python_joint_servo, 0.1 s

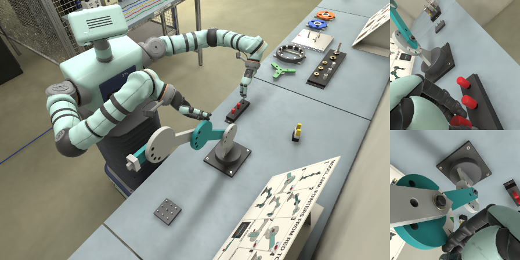R joints 103 44 -46 90 -137 81 45, 662 -5 306, 96 29 0, -14 47 -87, 2, tips 12 32 104, 17 45 105, 4 47 105. L joints 59 82 -29 83 145 -97 -24, 544 373 83, 1 0 -100, -36 93 0, 9, tips 12 -28 105, 18 -50 106, 3 -50 105. Torso joints 154. Base. Camera 1019 -381 831, -49 45 -75, 72 69 -6
right.servo_j([1.805, 0.769, -0.809, 1.567, -2.396, 1.405, 0.780])
right.gripper.move(0.002)
right.move_thumb(0.012, 0.032, 0.104)
right.move_index(0.017, 0.045, 0.105)
right.move_middle(0.004, 0.047, 0.105)
left.servo_j([1.033, 1.426, -0.500, 1.452, 2.534, -1.688, -0.425])
left.gripper.move(0.009)
left.move_thumb(0.012, -0.028, 0.105)
left.move_index(0.018, -0.050, 0.106)
left.move_middle(0.003, -0.050, 0.105)
torso.move(0.154)
base.move(0.000, 0.000, 0.000)

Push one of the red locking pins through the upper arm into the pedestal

right.servo_j([1.804, 0.770, -0.809, 1.566, -2.396, 1.405, 0.778])
right.gripper.move(0.003)
right.move_index(0.018, 0.048, 0.106)
right.move_middle(0.004, 0.046, 0.105)
left.servo_j([1.035, 1.425, -0.501, 1.451, 2.533, -1.689, -0.425])
left.gripper.move(0.000)
left.move_thumb(0.014, -0.039, 0.101)
left.move_index(0.017, -0.041, 0.103)
left.move_middle(0.003, -0.047, 0.104)
